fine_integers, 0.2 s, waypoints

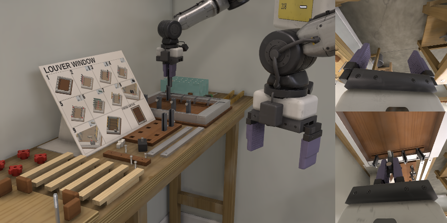R 365 -497 169, 0 0 -100, -83 55 0, 14. L 267 403 198, 0 0 -100, -58 82 0, 94. Base. Camera 527 1003 453, -10 -95 -28, -99 10 0
36502,-49689,16892,-14871,27645,11,1357,26738,40297,19834,9506,-29934,27,9400,0,0,0

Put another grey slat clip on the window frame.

34187,-54449,17158,-14863,27651,7,869,26748,40302,19838,9507,-29936,10,9400,6,14,-1
